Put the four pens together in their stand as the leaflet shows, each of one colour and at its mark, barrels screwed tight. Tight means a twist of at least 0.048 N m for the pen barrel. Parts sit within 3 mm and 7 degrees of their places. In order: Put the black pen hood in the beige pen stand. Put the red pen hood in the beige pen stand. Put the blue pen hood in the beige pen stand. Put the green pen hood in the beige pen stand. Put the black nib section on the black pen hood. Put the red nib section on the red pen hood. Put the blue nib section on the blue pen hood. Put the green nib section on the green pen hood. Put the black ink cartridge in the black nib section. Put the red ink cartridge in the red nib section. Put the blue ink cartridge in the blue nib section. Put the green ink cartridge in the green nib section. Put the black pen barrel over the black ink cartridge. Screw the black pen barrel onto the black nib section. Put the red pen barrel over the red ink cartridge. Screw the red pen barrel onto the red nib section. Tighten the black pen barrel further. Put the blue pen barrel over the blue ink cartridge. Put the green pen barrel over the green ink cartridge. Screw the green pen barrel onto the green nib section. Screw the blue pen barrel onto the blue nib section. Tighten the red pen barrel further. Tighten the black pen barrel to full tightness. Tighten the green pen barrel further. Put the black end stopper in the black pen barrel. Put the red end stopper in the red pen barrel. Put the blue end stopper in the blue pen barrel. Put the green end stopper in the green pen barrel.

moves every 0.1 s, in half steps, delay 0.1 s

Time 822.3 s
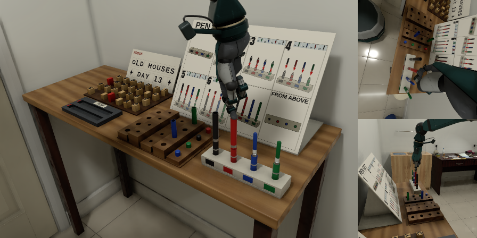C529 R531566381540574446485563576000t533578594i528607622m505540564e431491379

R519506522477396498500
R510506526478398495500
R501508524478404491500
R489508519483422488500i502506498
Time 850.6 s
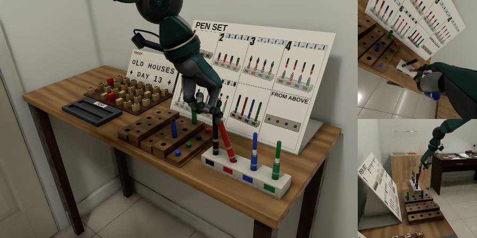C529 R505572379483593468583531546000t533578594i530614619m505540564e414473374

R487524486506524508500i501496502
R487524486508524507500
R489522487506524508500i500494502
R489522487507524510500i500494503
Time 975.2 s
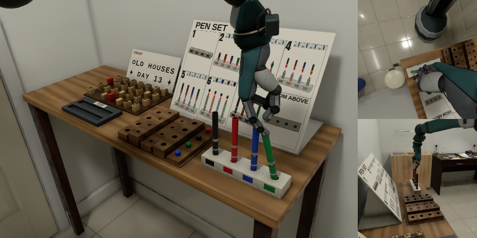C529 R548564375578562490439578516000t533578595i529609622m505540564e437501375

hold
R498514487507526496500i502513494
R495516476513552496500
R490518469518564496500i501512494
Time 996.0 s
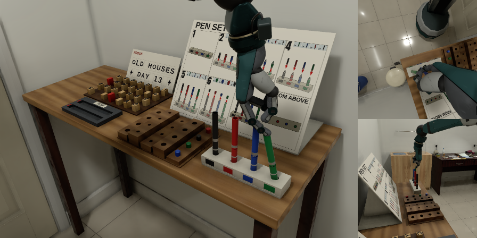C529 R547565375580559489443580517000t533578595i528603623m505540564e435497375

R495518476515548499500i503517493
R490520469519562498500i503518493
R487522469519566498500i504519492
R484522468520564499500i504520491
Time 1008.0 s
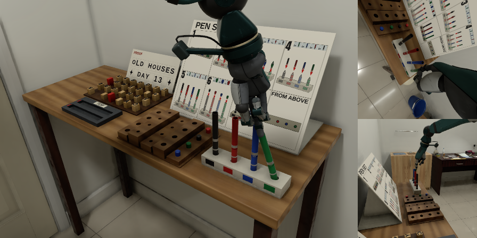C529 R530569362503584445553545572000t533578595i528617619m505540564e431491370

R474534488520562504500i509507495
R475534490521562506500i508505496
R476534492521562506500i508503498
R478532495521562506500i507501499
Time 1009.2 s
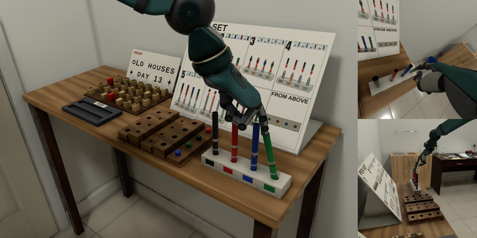C529 R520574375477596518593527476000t533578595i536619617m505540564e423482370

R501518529525562510500i495493503
R504518531526562512500i494492503
R505516533526562512500i493492504
R509514533526564512500i493492504
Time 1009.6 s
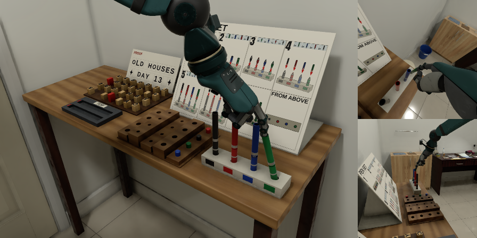C529 R522573381490590543575535444000t533578595i535614618m505540564e422480371

R511514532526564512500i492492504
R512512530526564512500i492492503
R514512529525564510500i491492503
R517510530525564510500
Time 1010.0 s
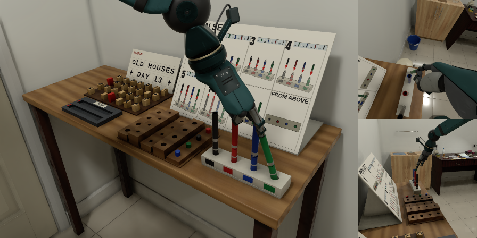C529 R525572385511581558545548425000t533578595i533607622m505540564e423481372

R518510529525564510500i491497502
R519508526525564510500i493500501
R520508523524566508500i492500500
R520508519526566507500i492500500
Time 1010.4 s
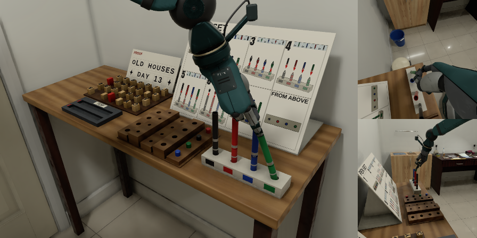C529 R531570386536571561509562422000t533578595i530601624m505540564e424482374

R520508515525566506500i493502499
R521506512523566507500i494505499
R520506508523566507500i495508498
R520506504524566504500i496509498
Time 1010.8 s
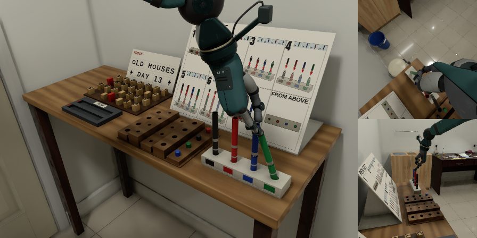C529 R537568385563562547471575441000t533578595i525597625m505540564e427485375

R519506502523566502500i497511497
R519508498523566502500i498513496
R515508495521562503500i498515496
R508510498515540504500i499516495
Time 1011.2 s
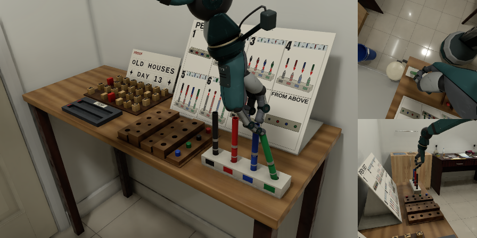C529 R541566382578557527452581467000t533578595i525598625m505540564e428488375

Ri500517494
R500514509i500518493
Ri501519493
Ri501519493
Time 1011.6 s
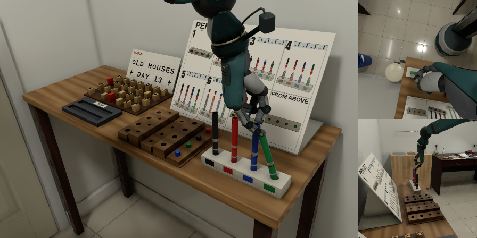C529 R542566381580557520447582477000t533578595i525601624m505540564e430489375

Ri502520492
Ri502521492
Ri502521491
Ri502521490
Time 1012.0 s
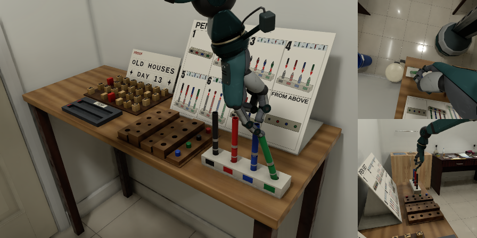C529 R542566381580557520447582477000t533578595i527604624m505540564e430489375

hold
R504516507i502523489
R508514507i501523489
R512512507i501522489
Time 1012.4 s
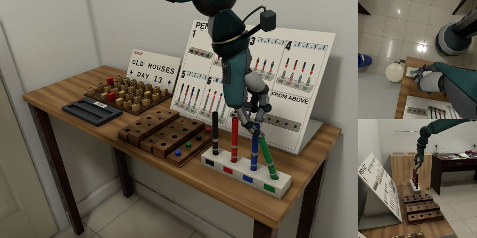C529 R543565381580557520447582477000t533578595i529610621m505540564e430490375

R517514507
R517514507
R517514507i500517491
R520512508501502497500i500515491
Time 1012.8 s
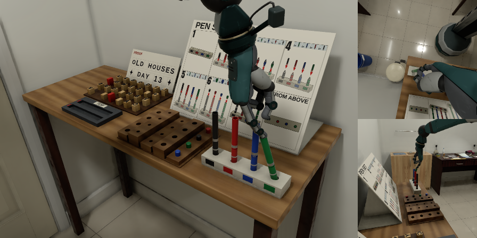C529 R545564381579558520447581477000t533578595i529614620m505540564e432492375

R520514508
R521514507
R521514507i500508495
R521514507i500506497
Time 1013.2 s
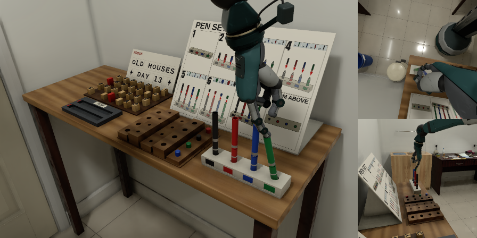C529 R549563381579558519446581477000t533578595i528619616m505540564e435497375

R522516509i501504498
R518516509i501503499
R513516509i501503499
Ri501503499
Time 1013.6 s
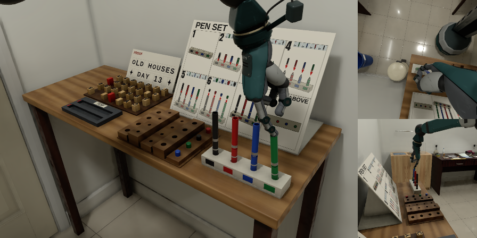C529 R551563381579558519446581477000t533578595i529617618m505540564e436500375

Ri501505497
Ri500503498
hold
hold
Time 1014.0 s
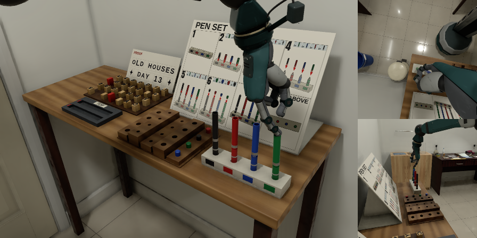C529 R552563381579558520447581477000t533578595i530613620m505540564e437500375

R504510507i499505498
R504508505
R503506505i499504499
R503502505i499503499
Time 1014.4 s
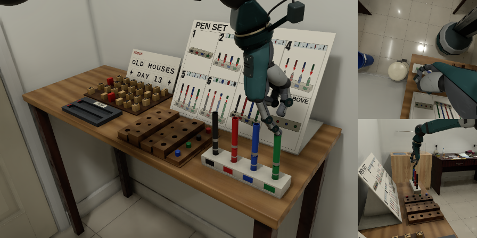C529 R552563381579557520447581477000t533578595i529613620m505540564e437500375

R502500508i499502500
R501496506501500497500i499502499
R500492504
R501490502
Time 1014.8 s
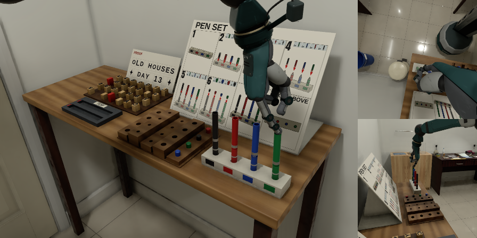C529 R552562381580557520447582477000t533578595i528614620m505540564e436499376

Ri500497501
Ri500495502
hold
Ri501498501
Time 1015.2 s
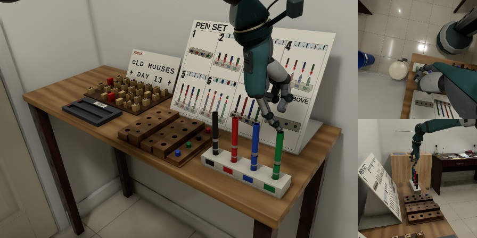C529 R552561382580556520448582477000t533578595i528611621m505540564e436499376

hold
R498498501500496500500
R496494502497492499500
R494492501493484499500
R489492501491472500500
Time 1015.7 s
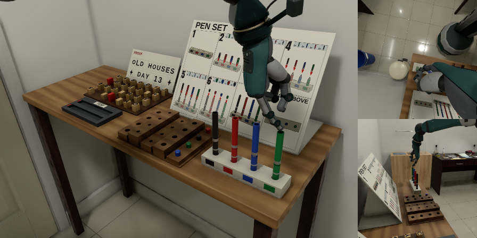C529 R552561382580556521449582475000t533578595i529610621m505540564e436498376

R483496502487462500500
R478500504482452500500
R473502504479444499500
R468504502477436498500
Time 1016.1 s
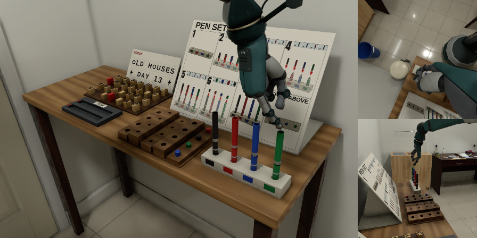C529 R548560383573559536458579456000t533578595i529610621m505540564e433493375

R462510499475430494500
R455514495471426490500
R453520490467424483500
R450526484463422478500
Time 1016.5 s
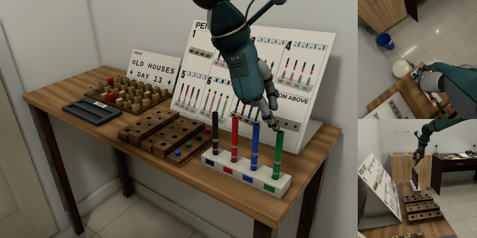C529 R540562384553564556490569429000t533578595i529610621m505540564e427485373

R448532481458422474500
R452536479453422467500
R459540475447426464500
R467542474441430462500
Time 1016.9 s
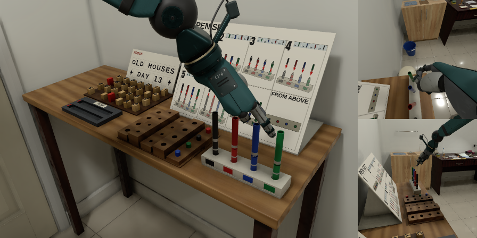C529 R528570380532575558552537423000t533578595i529610621m505540564e417476370

R475544472439436461500
R482544471436444460500
R489544472435452458500
R497542475435460458500
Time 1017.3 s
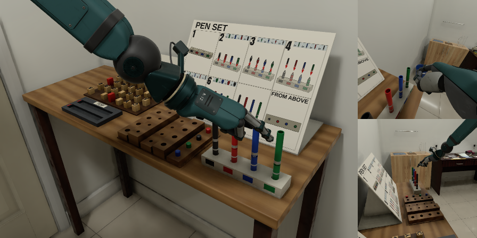C529 R523578374532586539583494444000t533578595i529610621m505540564e417475369

R501536479440468460500
R504532480445476460500
R506528484450482462500
R506526486461488466500
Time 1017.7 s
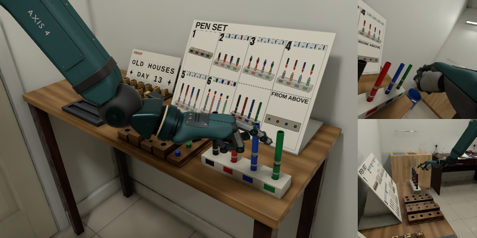C529 R524585368551585511585452478000t533578595i529610621m505540564e423482368

R509522491472494469500
R511520495484498472500
R508516498491498478500
R506512499497500484500
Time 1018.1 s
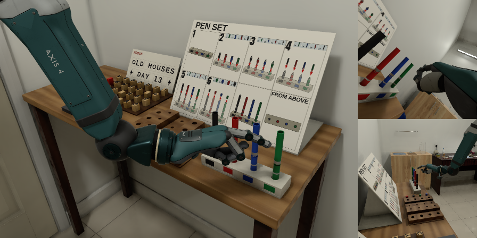C529 R526590365570571496571429496000t533578595i529610621m505540564e433493367

R503506501500500491500
hold
hold
hold
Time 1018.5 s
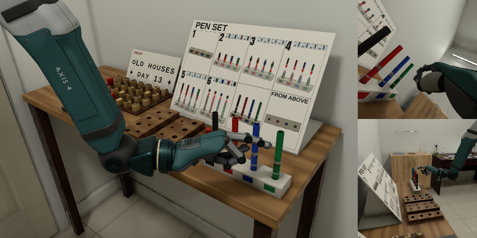C529 R527591365574567496567426496000t533578595i529610621m505540564e434495367

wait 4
R500496500
R499490498498500501500
R496480497495500512500
R493472495490498525500
R492460493477496536500
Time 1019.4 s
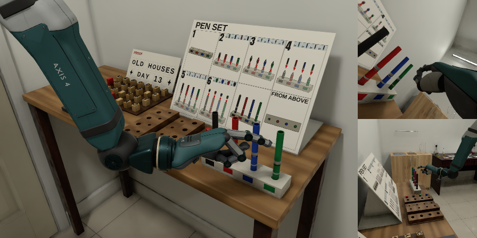C529 R526589365572569495569428497000t533578595i529610621m505540564e432493367

R493454490466490541500
R497448488455484544500
R497446486448476548500
R503444488440466551500
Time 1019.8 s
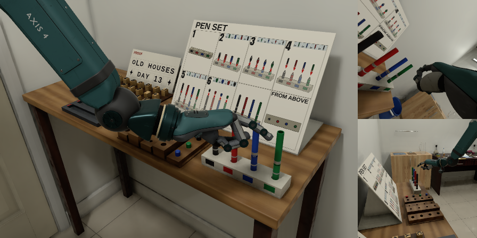C529 R525581362552583481585450516000t533578595i529610621m505540564e421479367

R509444491435456554500
R520446499433444555500
R527450505435434554500
R537458513436424551500
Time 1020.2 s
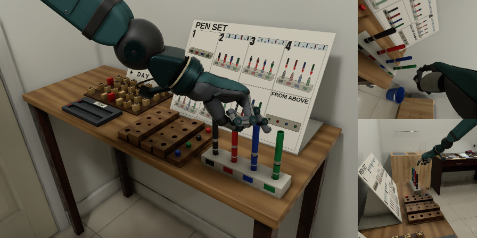C529 R526570359532583454583499555000t533578595i529610621m505540564e415474368

R544464521441416549500
R545472529447410546500
R543480533451406542500
R541488538457404534500
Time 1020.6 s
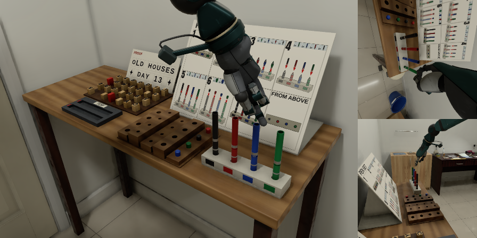C529 R534561363538571440533551580000t533578595i529610621m505540564e424482371

R538494542463404529500
R532498547469406524500
R523500547475412517500
R513502545479420508500
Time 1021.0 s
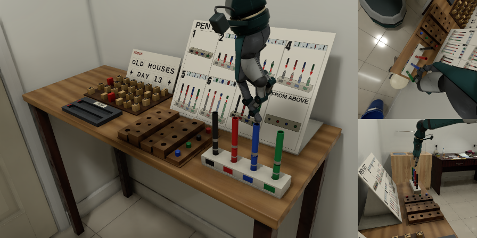C529 R544559374563566459462572558000t533578595i529610621m505540564e436499376

R508502539483428502500
R503502530486440498500
R502504521488452499500
R501506515491466500500
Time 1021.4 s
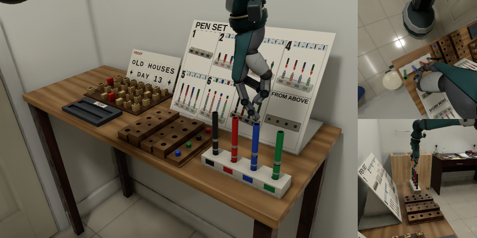C529 R545560382575564482441576527000t533578595i529610621m505540564e436499378

R500506509496478500500
R500502504497490499500
hold
R500500500
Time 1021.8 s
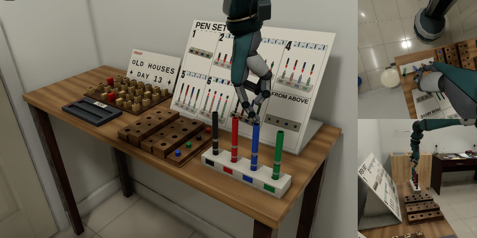C529 R545561385577563493438577513000t533578595i529610621m505540564e435498379

hold
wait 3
R499504498
R501508497
R501510497
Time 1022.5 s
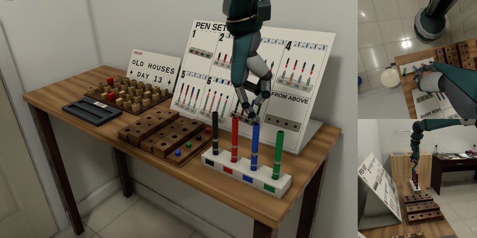C529 R545561384577563493438577513000t533578595i529610621m505540564e435498379

R500508500
R500508500
R500506500
R500508500
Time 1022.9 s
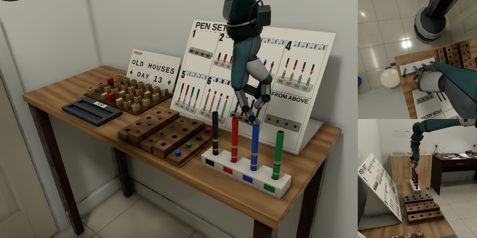C529 R546563384577563493438577513000t533578595i529610622m505540564e436499379

R500508500
R500508500
R502508499
R499508498
R496508500i500503498
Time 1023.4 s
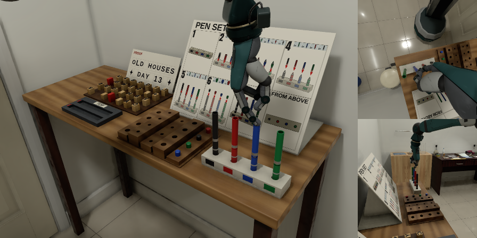C529 R545564384577563493438577513000t533578595i529607623m505540564e436499379

R491510500i500504498
R486510498501500497500i500506497
R483510497
R480510496501500497500
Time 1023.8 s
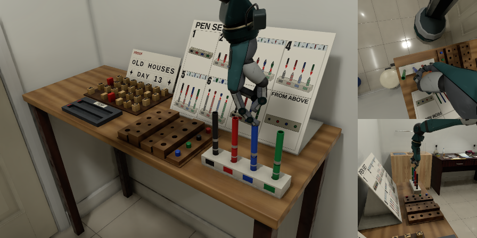C529 R543564384577563493438577513000t533578595i528604623m505540564e434496378

R481512498i501508497
R483512497
R488512499i502509497
R492512497
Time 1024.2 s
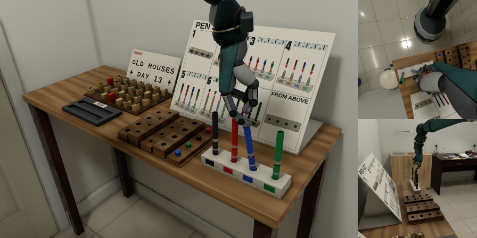C529 R539564383578563493439578513000t533578595i527605622m505540564e431491378

Ri502510497
Ri502511497
hold
Ri503513495
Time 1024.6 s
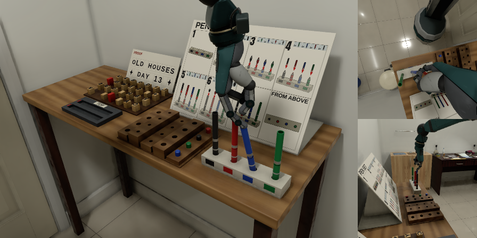C529 R538565383578563493439578513000t533578595i528605623m505540564e430490378

R502512499501500497500i503514494
Ri503515494
Ri503515494
R502512499i503515493
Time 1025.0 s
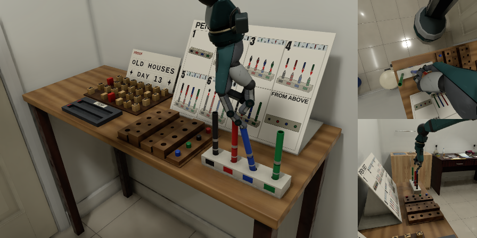C529 R538564383578562493439578513000t533578595i528607622m505540564e430489378

R501514497502504499500
R498514487506526499500i503515493
R494516474513548498500i503515493
R491518469516562497500i503515493
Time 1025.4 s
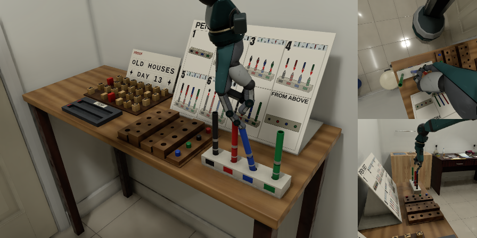C529 R538564382577562489440578519000t533578595i529608622m505540564e430489378

R489520468518566496500
R487522469518566496500
R487522469519564498500i505515492
R487522469518564500500
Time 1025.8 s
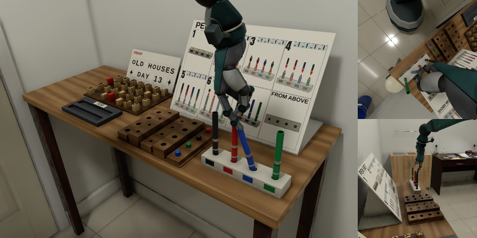C529 R535565376568564463458574552000t533578595i527609622m505540564e429488376

R487522469518564500500i506516492
R482524469518564500500i506514493
R481524469518564500500i506513494
R480524472518564500500
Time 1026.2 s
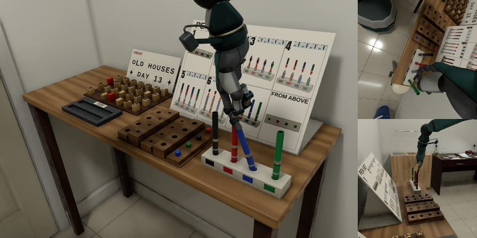C529 R531566371546570446488565575000t533578595i527612620m505540564e428487375

R480524472518564500500i507511494
R478526473518564500500
R477526476518564500500i507510495
R474526479519562502500
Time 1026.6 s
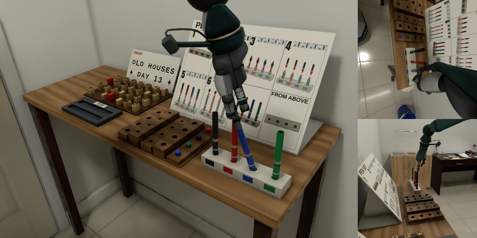C529 R526567369520578441525554580000t533578595i529614619m505540564e427486373

R475526481519562502500i506507496
R475526485520564504500i506507496
R474528488520564504500i506506496
R476528492520562504500i505504497
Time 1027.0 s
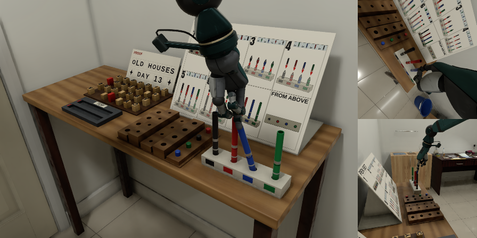C529 R519569369492587452564541565000t533578595i530618618m505540564e424482372

R478528495520562504500i504502498
R479526499521562506500
R479526502521562506500
R481526507521562507500i502499500
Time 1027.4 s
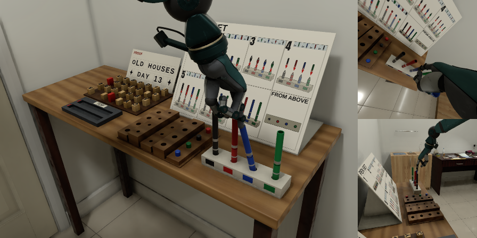C529 R515571372478593471586533540000t533578595i532619617m505540564e422480372

R483524511521562507500i501497502
R486522513521562507500i500495503
R487520515522564509500i499494503
R494520519523564511500
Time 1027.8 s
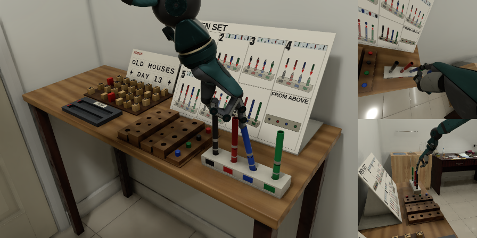C529 R512573378472596498596528504000t533578595i533619617m505540564e419477372

R498518523523564511500i498494503
R499518525523562511500i497494503
R500516527523562511500i497494503
R503516530523564511500i496493503
